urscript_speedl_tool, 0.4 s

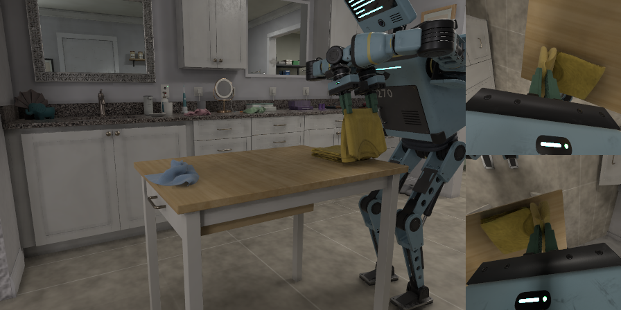R 547 57 1234, 12 97 -23, 45 -26 -85, 8. L 423 56 1168, 12 97 -23, -45 26 85, 8. Base. Camera 1017, 0 18 98, 100 1 0

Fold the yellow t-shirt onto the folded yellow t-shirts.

speedl(in_tool([0.000, -0.077, 0.026, -0.03, 0.01, 0.00]), a=5) # right
rq_move(236) # right
speedl(in_tool([0.000, 0.077, 0.024, 0.04, 0.01, -0.01]), a=5) # left
rq_move(236) # left
set_base([0.000, 0.000, 0.000])
